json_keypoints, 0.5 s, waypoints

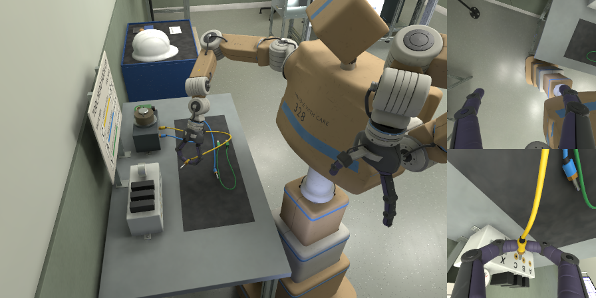R 409 -308 90, 39 26 -88, -55 84 0, 7, tips 0 -12 129, 0 12 130. L 256 318 473, 0 0 -100, 0 -100 0, 126, tips 0 75 146, 0 -74 147. Base. Camera 696 582 975, -34 -67 -66, -89 46 -1
{"right": {"points": [361.6, -339.4, 196.3, 416.3, -319.9, 90.4, 401.3, -297.0, 90.5], "thumb": [0.0, -12.0, 128.9], "index": [0.0, 12.0, 129.5]}, "left": {"points": [256.0, 318.1, 593.1, 256.2, 244.8, 473.3, 256.1, 390.9, 472.9], "thumb": [0.0, 74.6, 146.0], "index": [0.0, -74.0, 146.5]}, "base": [0.0, 0.0, 0.000]}

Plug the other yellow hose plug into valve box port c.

{"right": {"points": [393.8, -234.3, 196.1, 450.1, -246.9, 90.4, 451.1, -226.9, 90.4], "thumb": [0.0, 4.1, 117.9], "index": [0.0, -12.1, 111.5]}, "left": {"points": [255.1, 318.2, 593.3, 255.3, 244.5, 473.7, 255.2, 390.6, 472.9]}, "base": [0.1, 0.2, 0.000]}
